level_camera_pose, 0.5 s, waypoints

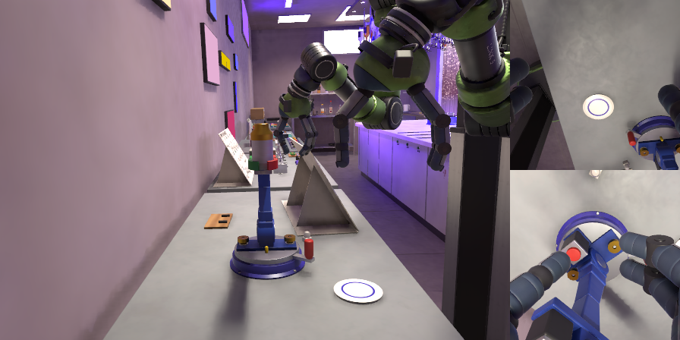R 104 133 1019, -1 100 1, 81 1 -58, 37, tips 0 -28 145, 12 27 146, -12 26 146. L 173 80 495, 0 100 0, -97 0 26, 99, tips 0 59 145, 12 -57 147, -12 -57 147. Base. Camera 415, -1 18 98, 100 4 0
R526533505499600501581501442037t500500500i500500500m500500500 L543520374500600500403500526099t500500500i500500500m500500500 B500500500

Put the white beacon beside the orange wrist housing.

R533560502500600501561501421037t500499500 L550524368500600500403500525099
